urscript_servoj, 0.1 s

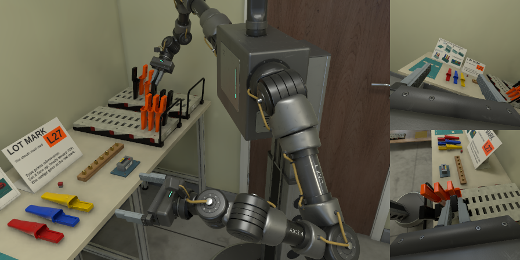R joints -28 122 -61 100 52 34 -112, 345 -587 268, 50 53 -69, 82 -55 18, 14. L joints -13 37 29 133 -45 -4 -111, 468 336 336, 84 -53 -7, -52 -84 16, 110. Torso joints 838. Base. Camera 419 1010 871, -14 -86 -49, -98 18 -4
servoj([-0.4869, 2.1215, -1.0727, 1.7424, 0.9121, 0.6000, -1.9595]) # right
rq_move(222) # right
servoj([-0.2338, 0.6508, 0.5052, 2.3211, -0.7895, -0.0768, -1.9370]) # left
rq_move(0) # left
set_torso([0.838])
set_base([0.000, 0.000, 0.0000])

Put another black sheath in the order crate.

servoj([-0.4900, 2.1199, -1.0702, 1.7465, 0.9112, 0.5933, -1.9667]) # right
rq_move(232) # right
set_base([0.000, 0.000, 0.0002])
